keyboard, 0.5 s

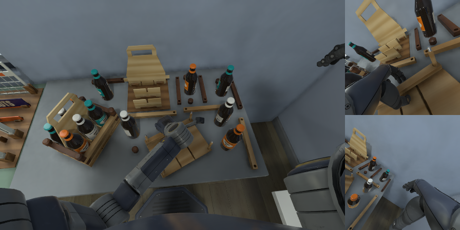R 394 308 273, 0 100 0, -10 0 100, 96, tips 15 -12 123, 21 106 124, 4 106 125, -13 107 122, -28 104 102. L -14 707 322, 2 100 2, 48 1 -88, 40, tips 15 -19 125, 24 -75 125, 6 -74 125, -10 -40 66, -21 -39 59. Base. Head -6 60. Camera 733, 0 87 50, 100 0 0

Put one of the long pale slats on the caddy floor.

L> a1 r30 w1 z4
